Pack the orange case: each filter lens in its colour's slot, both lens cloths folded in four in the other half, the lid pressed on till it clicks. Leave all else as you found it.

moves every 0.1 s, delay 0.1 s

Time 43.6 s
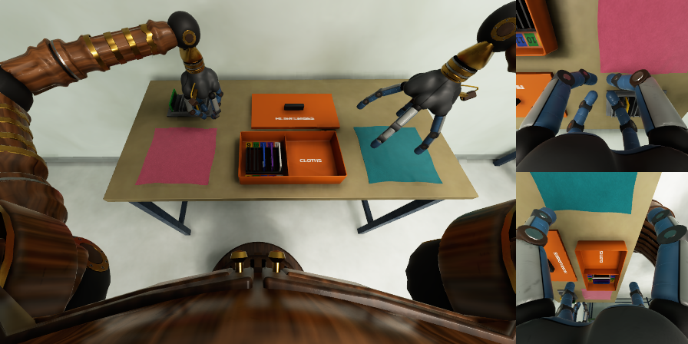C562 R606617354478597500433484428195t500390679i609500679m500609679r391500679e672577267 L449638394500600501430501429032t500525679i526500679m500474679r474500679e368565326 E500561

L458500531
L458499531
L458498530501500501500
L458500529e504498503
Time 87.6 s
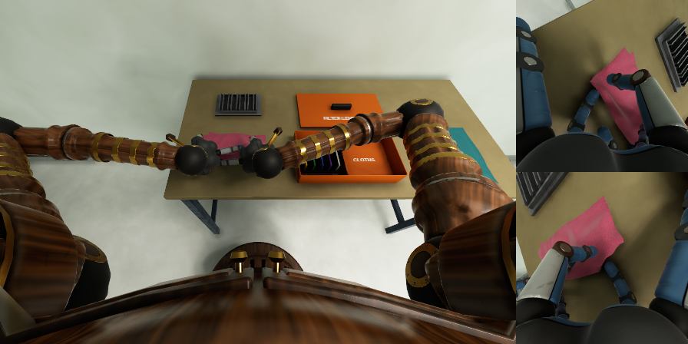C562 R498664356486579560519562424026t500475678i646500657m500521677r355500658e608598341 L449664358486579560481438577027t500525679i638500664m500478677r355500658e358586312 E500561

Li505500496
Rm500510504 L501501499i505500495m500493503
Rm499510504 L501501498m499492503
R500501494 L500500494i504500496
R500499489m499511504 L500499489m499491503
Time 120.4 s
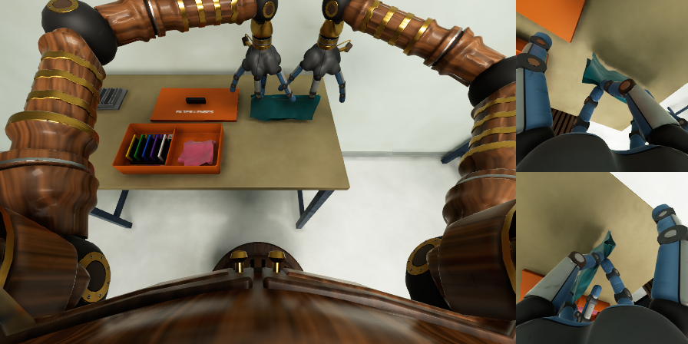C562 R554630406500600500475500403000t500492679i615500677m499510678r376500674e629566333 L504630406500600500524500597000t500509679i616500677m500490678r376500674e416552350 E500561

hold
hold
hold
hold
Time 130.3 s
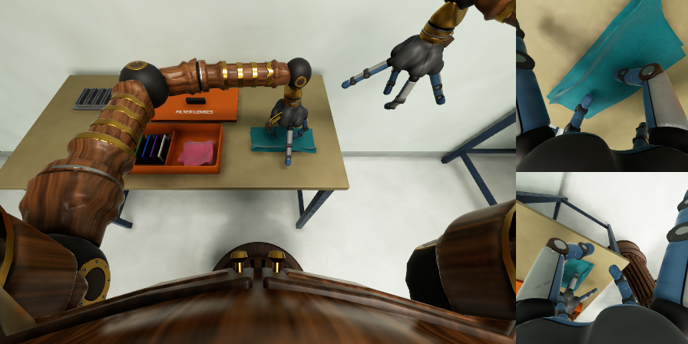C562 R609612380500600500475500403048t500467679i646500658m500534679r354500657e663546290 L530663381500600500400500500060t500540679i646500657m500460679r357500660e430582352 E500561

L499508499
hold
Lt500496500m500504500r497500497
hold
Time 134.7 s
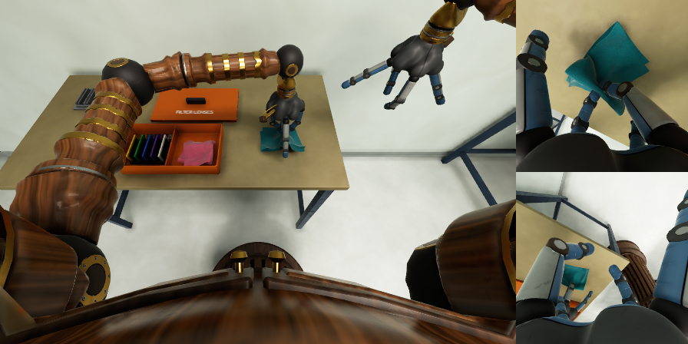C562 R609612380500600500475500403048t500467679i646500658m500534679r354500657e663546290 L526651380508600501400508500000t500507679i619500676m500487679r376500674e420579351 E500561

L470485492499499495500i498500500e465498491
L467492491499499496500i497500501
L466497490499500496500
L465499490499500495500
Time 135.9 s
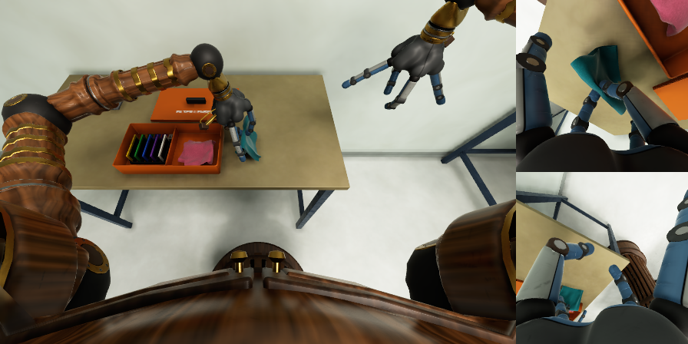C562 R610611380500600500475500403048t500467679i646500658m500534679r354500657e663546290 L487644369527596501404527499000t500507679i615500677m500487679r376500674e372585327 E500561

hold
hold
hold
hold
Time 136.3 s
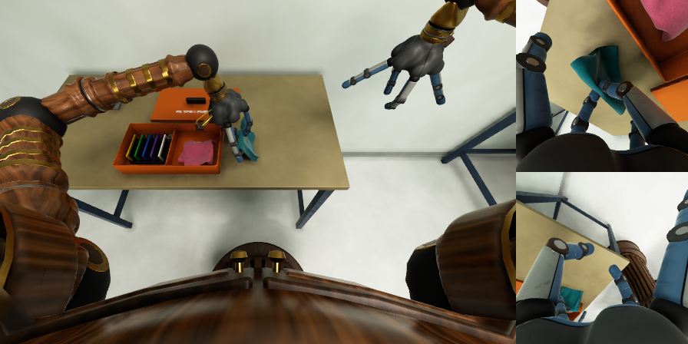C562 R609612380500600500475500403048t500467679i646500658m500534679r354500657e663546290 L485644368527596500404527499000t500507679i615500677m500487679r376500674e371586326 E500561

L497499499
L488499497501499499500
L477500494501499498500
L470500492500500497500
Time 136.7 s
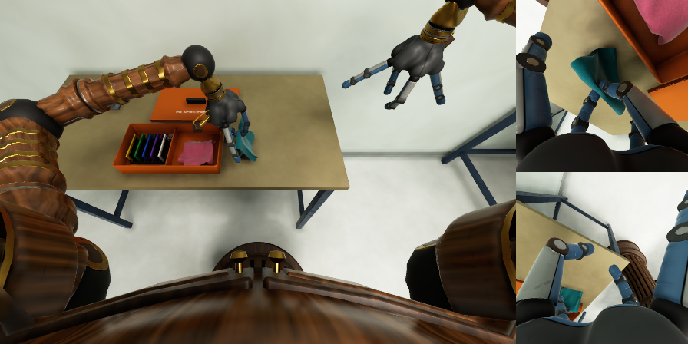C562 R609612380500600500475500403048t500467679i646500658m500534679r354500657e663546290 L482644368528596501404528499000t500507679i615500677m500487679r376500674e369586324 E500561

L467499491499500496500e475506472
L466499492499500497500e475505471
L466500493500500497500e477506470
L467502494500500496500e478509468
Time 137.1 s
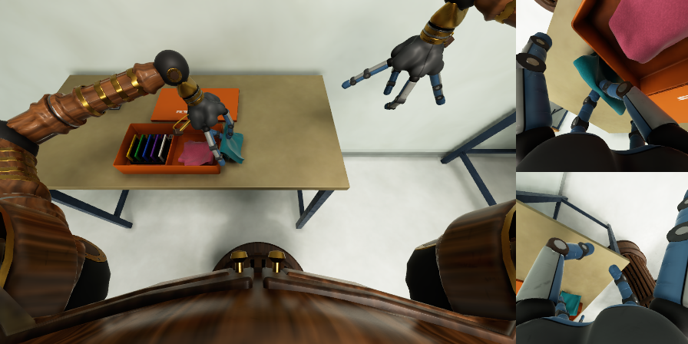C562 R610612380500600500475500403048t500467679i646500658m500534679r354500657e664546290 L468644365533594501406533499000t500507679i615500677m500487679r376500674e358589311 E500561

L467502495500500495500e480510467
L467503497500500494500
L467503499500500493500
L467504500499500492500
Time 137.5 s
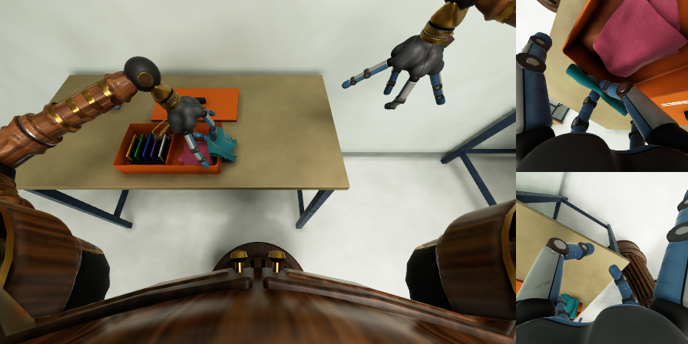C562 R610611380500600500475500403048t500467679i646500658m500534679r354500657e664546290 L452645363542591501409542499000t500506679i615500677m500487679r376500674e347595291 E500561

L468505499499500492500
L470506499500500492500m500548459e492514470
L472507499500500492500
L474509499500500492500
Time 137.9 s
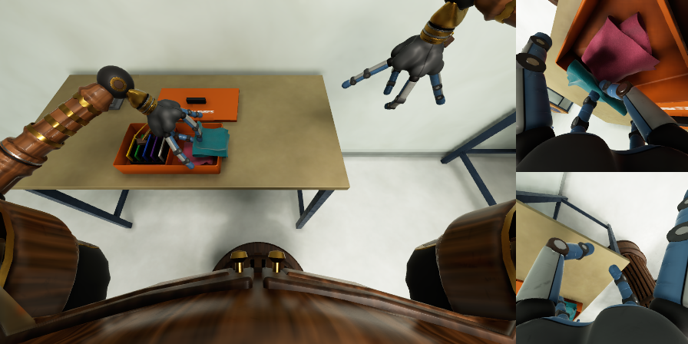C562 R610611380500600500475500403048t500467679i646500658m500534679r354500657e664546291 L441647363552585501415552499000t500506679i615500677m500487680r376500674e344601280 E500561

L476510499500500492500
L478509499500500492500
L481507499500500493500t500467474i501500500m500547460
L490504499500500496500t500478482i508500496m500536472r491500494
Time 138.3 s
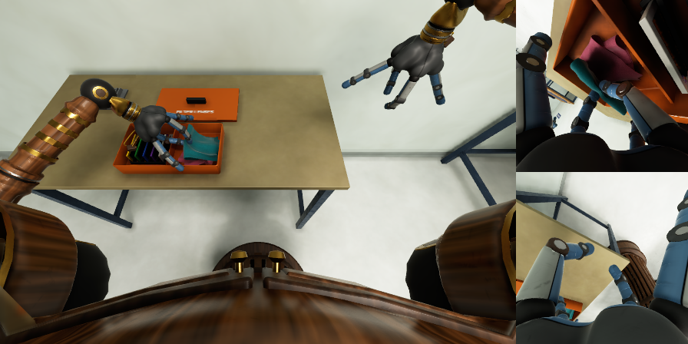C562 R610611380500600500475500403048t500467679i646500658m500534679r354500657e664546291 L431651363563578501422563499000t500506679i615500677m500487680r376500674e344609269 E500561

L497501499t500501495i517500491m500511490r483500488
Lt500517500i523500486m500491498r485500489
Lt500518500i520500486m500486500r482500486
Lt500518502i515500488m500483503r490500491
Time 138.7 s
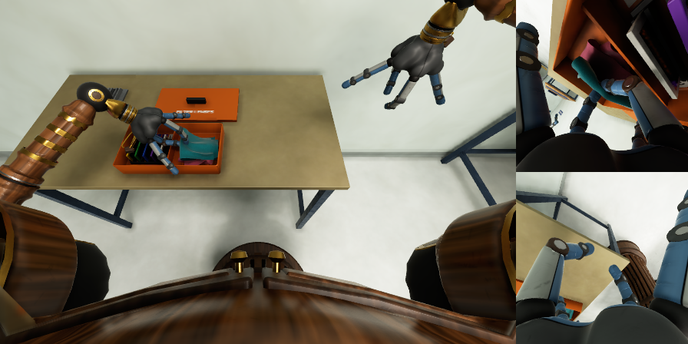C562 R610611380500600500475500403048t500467679i646500658m500534679r354500657e664546291 L429652363565576501424565499009t500515677i634500667m500487675r363500665e344612266 E500561

Lt500507501i509500493m500491503
Lt500500501m500498501
hold
Lt500498500
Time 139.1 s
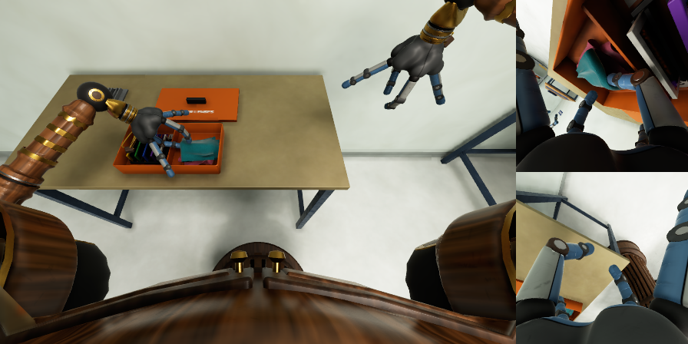C562 R610611380500600500475500403048t500467679i646500658m500534679r354500657e664546291 L429652363564576501424565499032t500526679i646500657m500474679r354500658e344611267 E500561

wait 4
L501499499
hold
hold
hold
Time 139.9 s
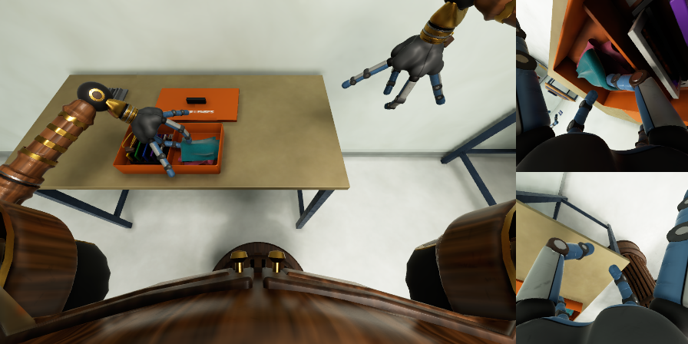C562 R610611380500600500475500403048t500467679i646500658m500534679r354500657e664546291 L430652363564576501424564499030t500525679i646500658m500475679r354500657e344611267 E500561

L495499499
L490498499e497495499
L485496499
L482493499
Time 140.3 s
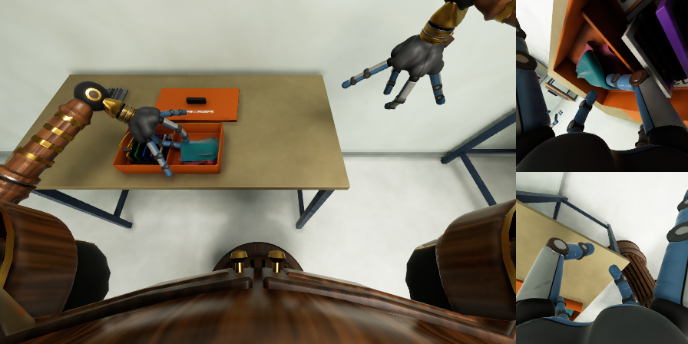C562 R610611380500600500475500403048t500467679i646500658m500534679r354500657e664546291 L426651363564576501424564499030t500525679i646500658m500475679r354500657e343610265 E500561

L481491499
L482488499500500501500
L485483499500500507500
L487476499500500514500e488461513
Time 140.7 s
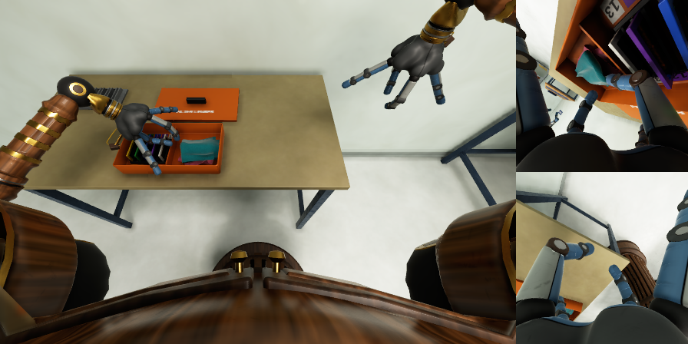C562 R610611380500600500475500403048t500467679i646500658m500534679r354500657e664546291 L418647363563578501422563499030t500525679i646500658m500475679r354500657e342608264 E500561

L490469499500500519500e487448519
L491464499500500521500t500503500m500497500e490443523
L494459499500500522500t500509500m500492500e495440528
L496455499500500522500m500492500e500436531
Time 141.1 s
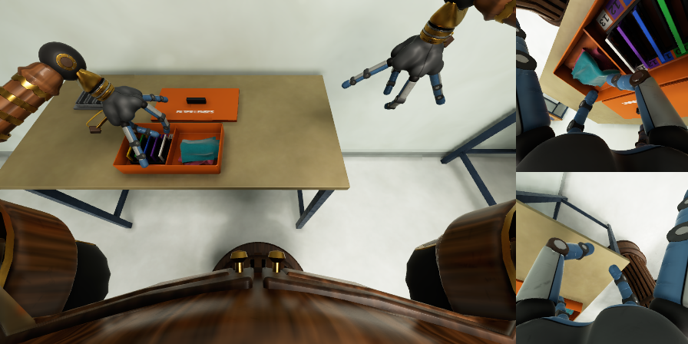C562 R610612380500600500475500403048t500467679i646500658m500534679r354500657e664546291 L412631363534594501406534499036t500528679i646500658m500473679r354500657e336581273 E500561

L499453499500500521500e506435533
L501454499500501520500e510441531
L501463499500501516500e512453526
L501474499499500511500e511467520
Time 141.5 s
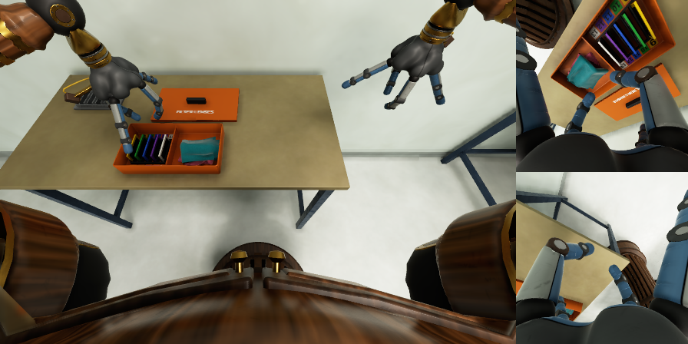C562 R610611380500600500475500403048t500467679i646500658m500534679r354500657e663546291 L411613363505600501400505499047t500534679i646500658m500467679r354500657e339555284 E500561

L500486499499500505500
hold
L499500499500500500500
hold
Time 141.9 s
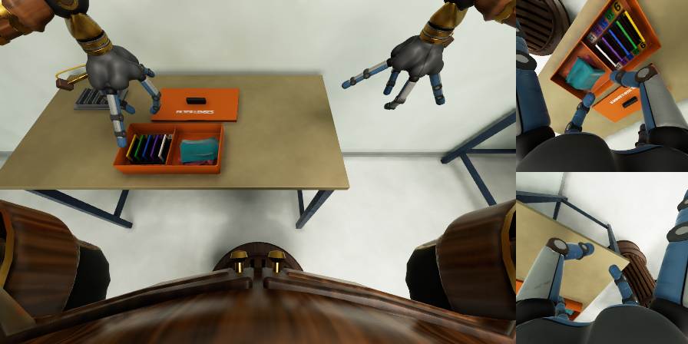C562 R610612380500600500475500403048t500467679i646500658m500534679r354500657e664546291 L411609363500600500400500499047t500534679i646500658m500467679r354500657e340551286 E500561

Lt500501500m500499500
Lt500511504i495500504m500489504r505500505
Lt500534507i484500512m500464507r516500512
Lt500555504i472500517m500440503r528500518
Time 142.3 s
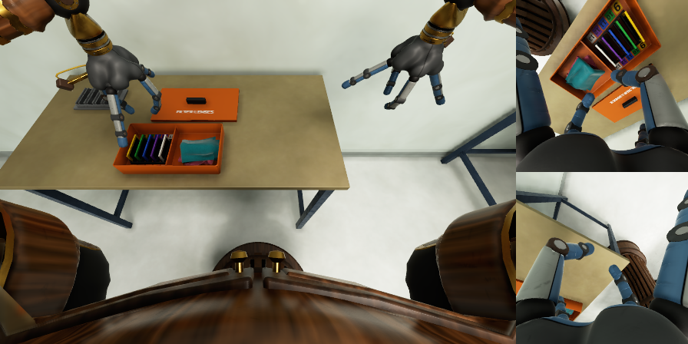C562 R610612380500600500475500403048t500467679i646500658m500534679r354500657e664546291 L411609363500600500400500499059t500540681i642500661m500461681r356500659e340551286 E500561

Lt500559497i472500514m500436496r531500517
Lt500543493i480500508m500455493r522500510
Lt500523494
Lt500509497r504500502
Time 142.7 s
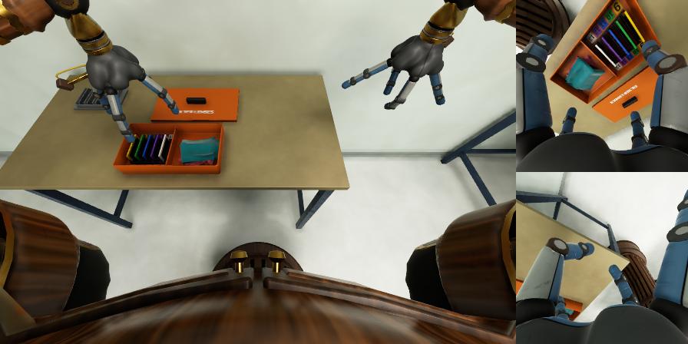C562 R610612380500600500475500403048t500467679i646500658m500534679r354500657e664546291 L411609363500600500400500499194t500607680i611500678m500393680r389500678e340551286 E500561

hold
hold
L502504509500506500500t500493500i497500500m500502500r504500500
L504508520500514500500t500487500i491500500m500508500r509500500
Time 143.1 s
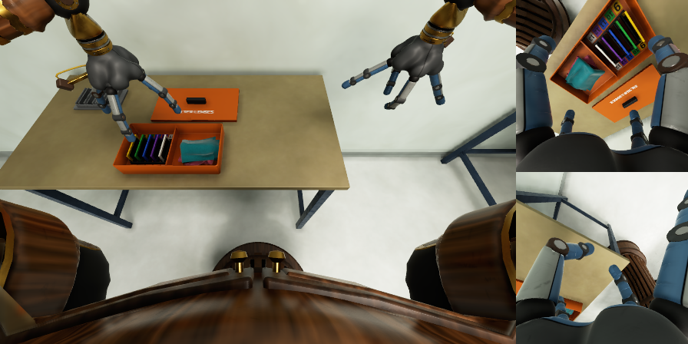C562 R610611380500600500475500403048t500467679i646500658m500534679r354500657e664546291 L411610365500600500400500503196t500608679i609500679m500391679r391500679e341551288 E500561

L507512529500520500500t500488500i488500500m500512500r511500500
L508514534501523500500t500491500i488500500m500511500r511500500e515508529
L509516536501525500500t500495500i488500500m500511500r511500500
L509515537501525501500t500496500i488500500m500511500r511500500
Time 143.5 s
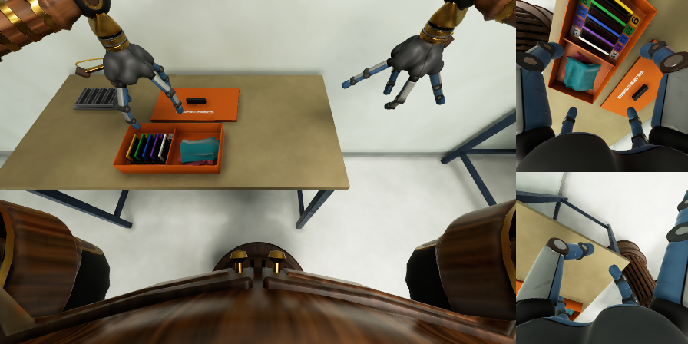C562 R610611380500600500475500403048t500467679i646500658m500534679r354500657e664546290 L414615377501600499405501531172t500595679i596500679m500404679r403500679e345554297 E500561

L509515538501525501500t500496500i488500500m500511500r511500500
L509515538502525500500t500494500i488500500m500511500r511500500e521508529
Re498500504 L509516538502525500500t500493500i488500500m500511500r511500500e521507529
L508515537501525500500t500492500i488500500m500511500r511500500e524509529
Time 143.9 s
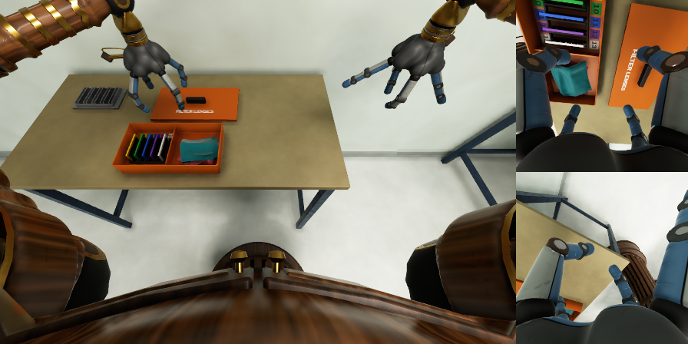C562 R610611380500600500475500403048t500467679i646500658m500534679r354500657e664545290 L418622394500600499424501565152t500589679i581500679m500417679r417500679e353558310 E500561

L508514538501526500500t500492500i488500500m500511500r511500500e526509529
L509516538502526500500t500491500i488500500m500511500r512500500e527510528
L509516538502525500500t500491500i490500500m500512500r512500500e527508525
L508515537502525501500t500491500i495500500m500505500r505500500
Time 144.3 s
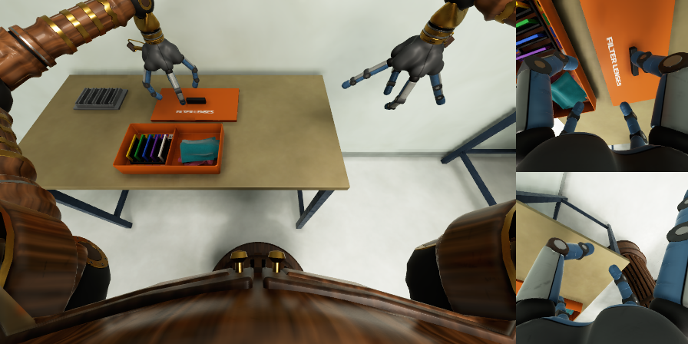C562 R610612380500600500475500403048t500467679i646500658m500534679r354500657e664546290 L422630412501600498456502590129t500578679i567500679m500430679r430500679e364563322 E500561

L508515537502525501500t500491500i496500500m500505500r505500500
L508517535502524500500t500489500m500503500r504500500
L506521527502519500500t500497500i493500499m500508499r508500499
L503524517502512500500t500487498i477500495m500524495r524500495e518511511
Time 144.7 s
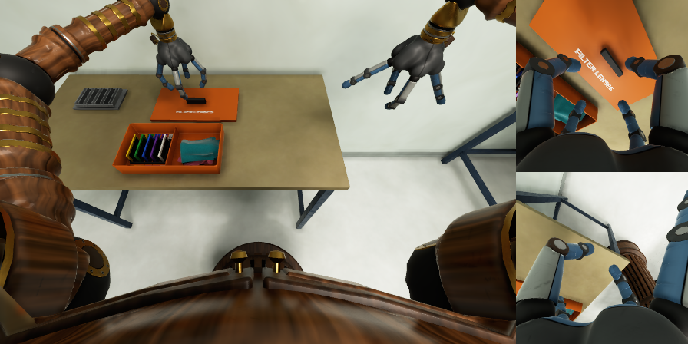C562 R609611380500600500475500403048t500467679i646500658m500534679r354500657e663546290 L425637428501600499492502600111t500566679i563500679m500436679r437500679e377566333 E500561

L501524508t500496500i501500500m500501500r500499500e511511506
L500520502502501500500m500494501r494500501e506512503
L499512499
hold
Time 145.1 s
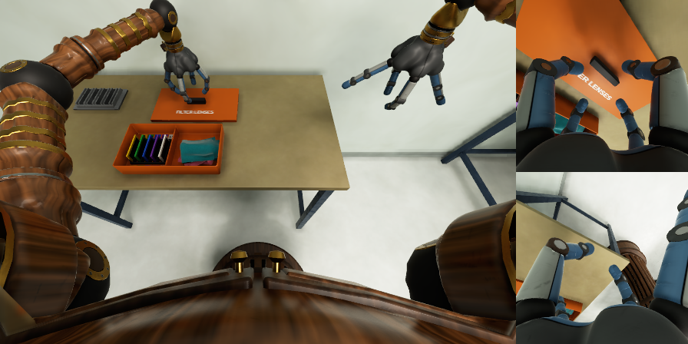C562 R610612380500600500475500403048t500467679i646500658m500534679r354500657e664546290 L426648431501600500499500600102t500561679i561500679m500440679r439500679e382572336 E500561

Lt500501500
L499499499
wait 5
L499499498
hold
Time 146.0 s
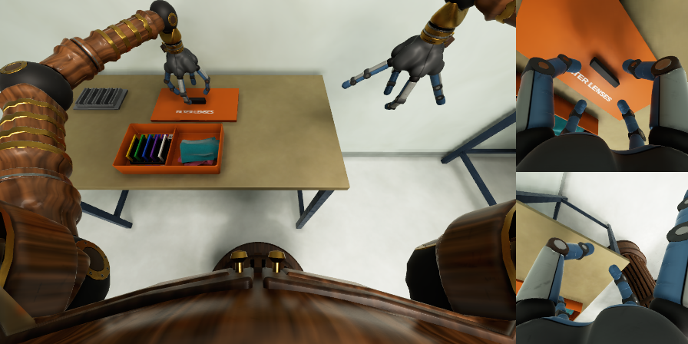C562 R610612380500600500475500403048t500467679i646500658m500534679r354500657e663546290 L426648431500600500499500600105t500562679i562500679m500438679r438500679e381572336 E500561

L499499499
hold
hold
L499508503500501501500
L499518507
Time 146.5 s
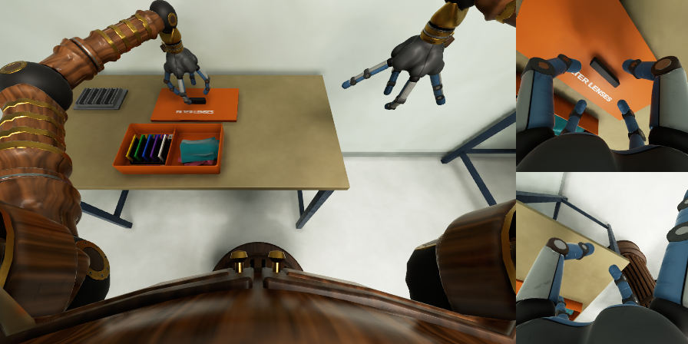C562 R610612380500600500475500403048t500467679i646500658m500534679r354500657e663546290 L426648431500600500499500600105t500562679i562500679m500438679r438500679e382572336 E500561

L499523506
L500522503
L499520501
L499518499e507508503
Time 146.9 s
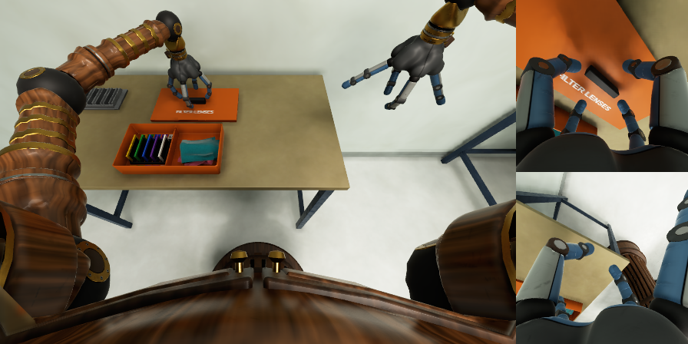C562 R609612380500600500475500403048t500467679i646500658m500534679r354500657e663546290 L426657434500600500500500600105t500562679i562500679m500438679r438500679e386577337 E500561

L499511498
hold
hold
Lt500497500i497500500m500503500r503500500
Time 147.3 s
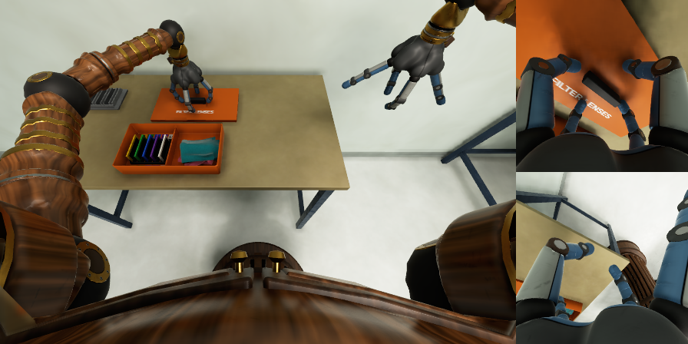C562 R610612380500600500475500403048t500467679i646500658m500534679r354500657e663546290 L426662434500600500500500600105t500562679i562500679m500438679r438500679e386579338 E500561

Lt500491500i492500500m500509500r508500500
Lt500488500i488500500m500512500r512500500
Lt500488500i488500500m500512500r512500500
Lt500488500i488500500m500512500r499500500
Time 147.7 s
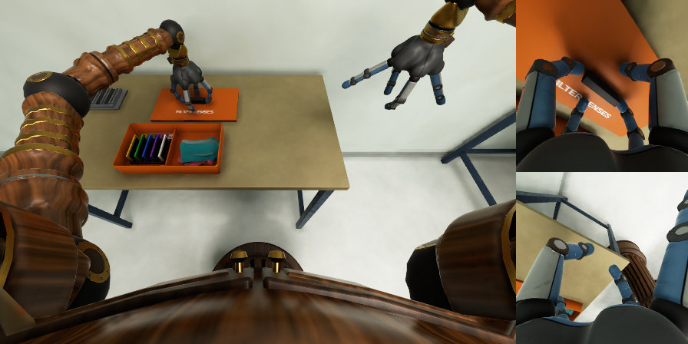C562 R610612380500600500475500403048t500467679i646500658m500534679r354500657e663546290 L426662434500600500500500600083t500551679i553500679m500448679r446500679e386579338 E500561

Lt500488500i501500500m500512500
Lt500487500i501500499m500513500
Lt500487500m500513500
Lt500487500m500513500
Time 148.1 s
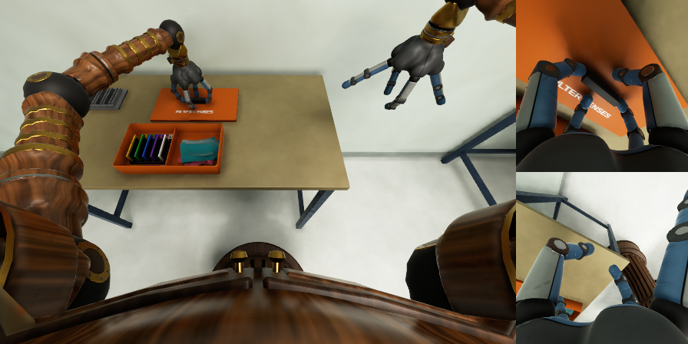C562 R610612380500600500475500403048t500467679i646500658m500534679r354500657e664546290 L426662434500600500500500600057t500537679i552500679m500461679r442500679e386579338 E500561

Lt500487499m500513499
Lt500487499m500513499
Lt500488500m500513500
Lt500493500m500512500
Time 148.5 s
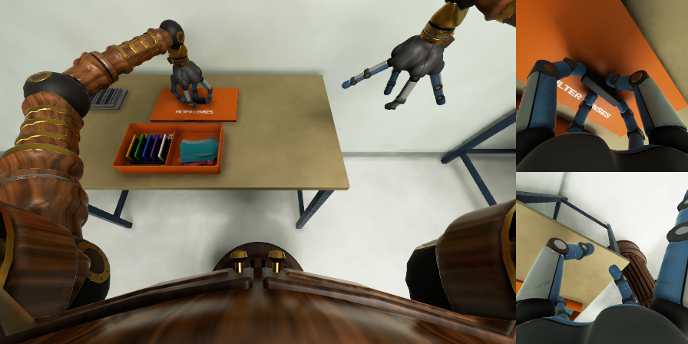C562 R610612380500600500475500403048t500467679i646500658m500534679r354500657e663546290 L426662434500600500500500600026t500521679i553500679m500476679r442500679e386579338 E500561

Lt500495500m500506499
Lt500499499r502500499
Lt500492496i488500498m500512493r513500497
Lt500485491i477500493m500522486r524500493
Lt500481488i471500490m500529481r530500491
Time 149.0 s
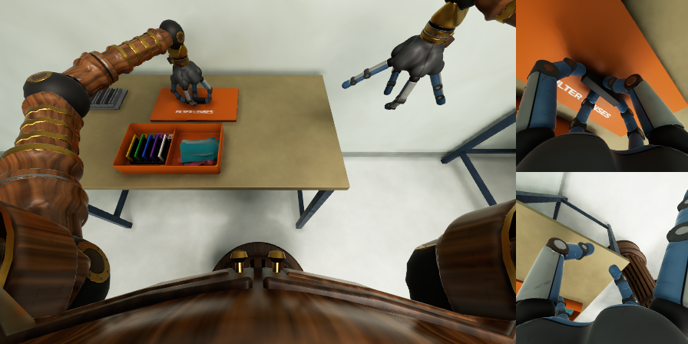C562 R610612380500600500475500403048t500467679i646500658m500534679r354500657e663546290 L426662434500600500500500600015t500516679i552500678m500482679r444500678e386579338 E500561

Lr529500491
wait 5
L500497499
hold
hold
hold
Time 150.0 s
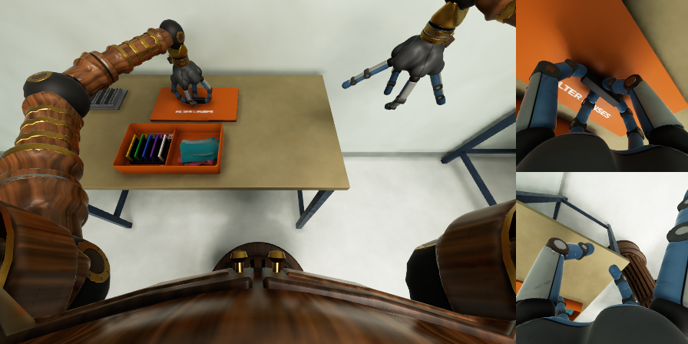C562 R610612380500600500475500403048t500467679i646500658m500534679r354500657e664546290 L426662434500600500500500600012t500514677i550500678m500483678r446500678e386579337 E500561

L499488499
L499476499
L499467498
L499464497
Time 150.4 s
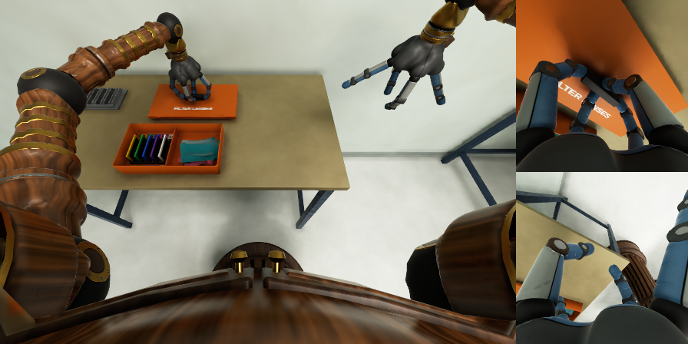C562 R610612380500600500475500403048t500467679i646500658m500534679r354500657e664546289 L426656434500600500500500600012t500514677i550500678m500483678r446500678e385577337 E500561

L499462497e502481504
L499465494e500481502
L495472483e487487492
L491480469e476493485
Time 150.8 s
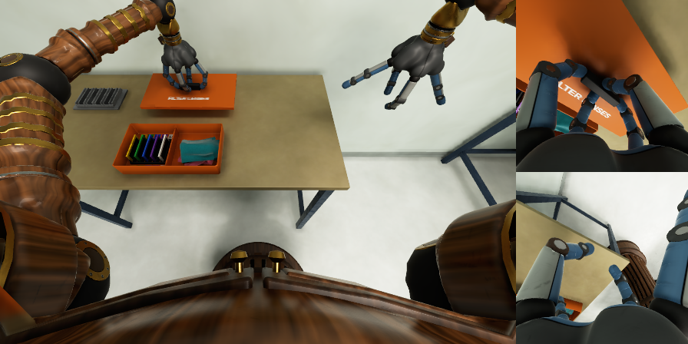C562 R610612380500600500475500403048t500467679i646500658m500534679r354500657e663546290 L425641432499600501500499600012t500514677i550500678m500483678r446500678e383569337 E500561

L486490459e467498476
L486498454e466501473
L485503452499499499500t500484490m499527482e467505471
L486503452e470506471
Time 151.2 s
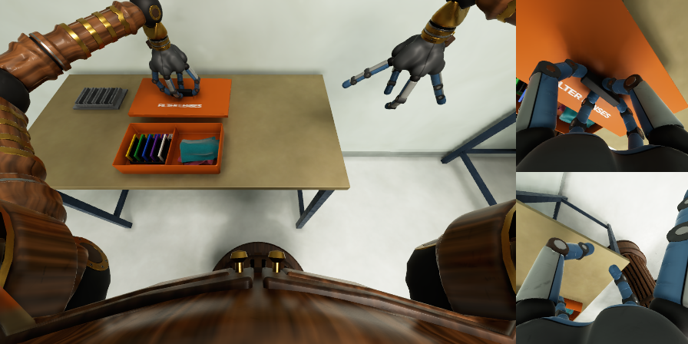C562 R610611380500600500475500403048t500467679i646500658m500534679r354500657e664546290 L420637414499600501500499600012t500514677i550500678m500483678r446500678e368566326 E500561

L486503451e471507469
L487503452e474505470
L487503454e477504471
L488502458e480504472
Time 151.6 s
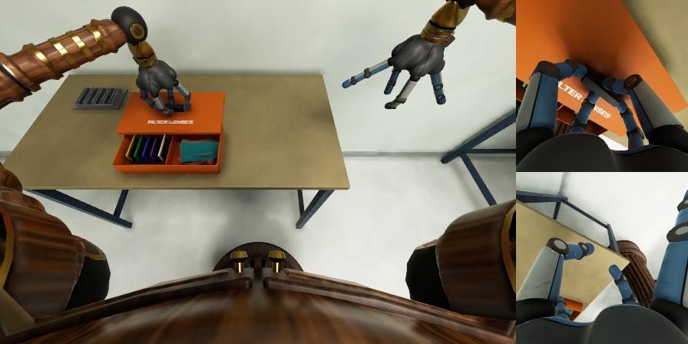C562 R610611380500600500475500403048t500467679i646500658m500534679r354500657e664546290 L415638394499600501499499600012t500514677i550499678m500483678r446500678e354567310 E500561

L490501466e484503476
L493501475e490503484
L497501487e497502495
L499500496e501499502
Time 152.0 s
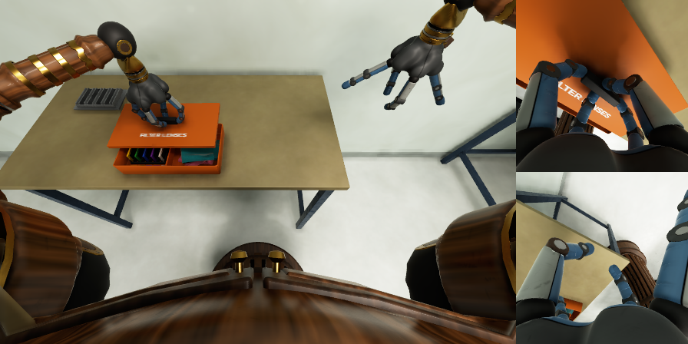C562 R610612380500600500475500403048t500467679i646500658m500534679r354500657e664546291 L411640381500600501499499600012t500514677i550499678m500483678r446500678e346569299 E500561

L500499499e501500502
hold
hold
Li472500489r528500490
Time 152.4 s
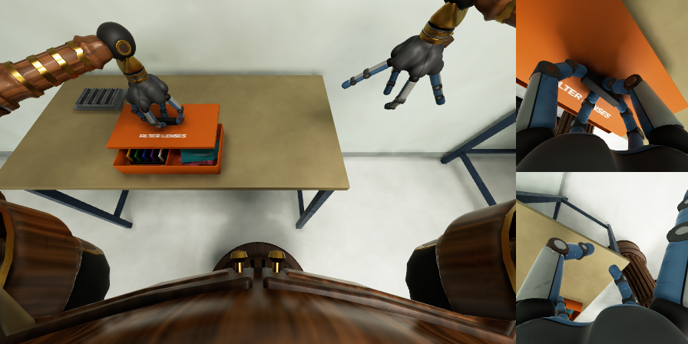C562 R610612380500600500475500403048t500467679i646500658m500534679r354500657e664546290 L411641380500600500499500600012t500514677i550499678m500483678r446500678e346569298 E500561

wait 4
L500499499
hold
hold
hold
L503498490501500500500
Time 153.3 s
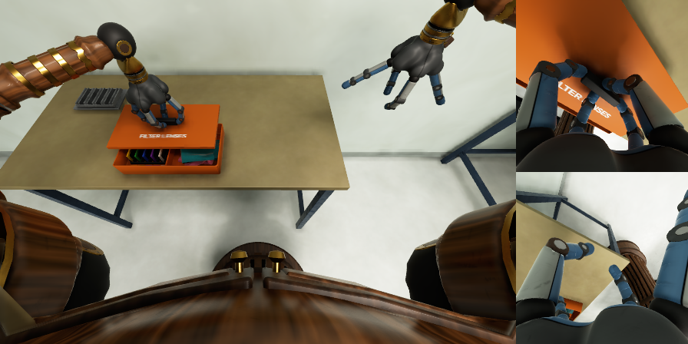C562 R610612380500600500475500403048t500467679i646500658m500534679r354500657e664546290 L411641381500600500499500600012t500514677i549499678m500483678r446500678e346569298 E500561

L506497481502500500500
L507497476502500501500t500485491m500526483r529499490
L507497474502500501500
L507498474502501501500e493498488
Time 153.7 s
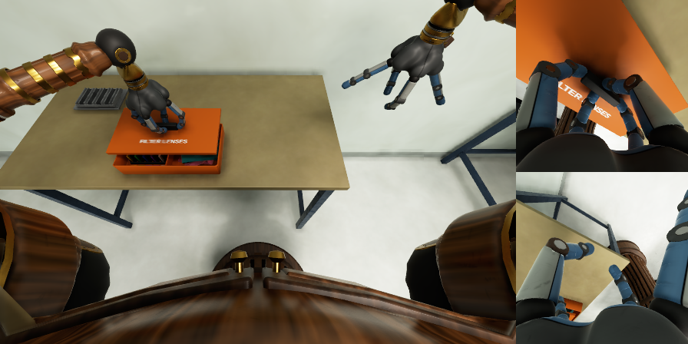C562 R610612380500600500475500403048t500467679i646500658m500534679r354500657e664546290 L414640371499600503499497600012t500514677i549500678m500483678r446500678e343570293 E500561

L507498475502501501500e494497489
L506497477e495499491
L505498481500500500500e497501494
L502501489500500500500e499501498
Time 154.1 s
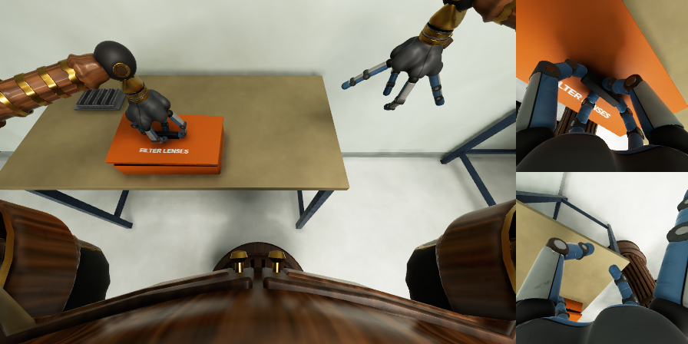C562 R610612380500600500475500403048t500467679i646500658m500534679r354500657e664546291 L416640363498600506500494600012t500514677i549500678m500483678r446500678e341569289 E500561

L501502496
L500505499
L500507499
L500510499
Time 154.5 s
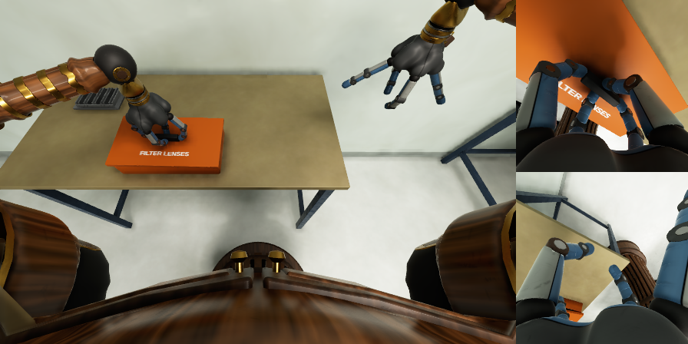C562 R610611380500600500475500403048t500467679i646500658m500534679r354500657e664546290 L417642361498600506500494600012t500514677i549500678m500483678r446500678e340569288 E500561

L500509499
L498505502
L496501504
L495500505
